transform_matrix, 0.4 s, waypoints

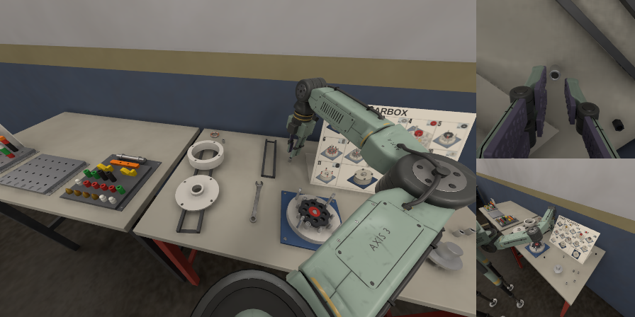R 794 -97 63, 0 0 -100, 74 67 0, 18. Base. Head 12 42. Camera 238 17 488, 73 15 -67, 21 -98 0
matrix: -0.668 0.744 0.000 0.794 0.744 0.668 -0.001 -0.097 -0.001 -0.001 -1.000 0.063; gripper: 0.018
base: 0.000 0.000 0.000
head: 0.210 0.735

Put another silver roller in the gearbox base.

matrix: -0.668 0.744 0.001 0.791 0.744 0.668 -0.001 -0.098 -0.001 0.000 -1.000 0.035; gripper: 0.027
head: 0.212 0.735
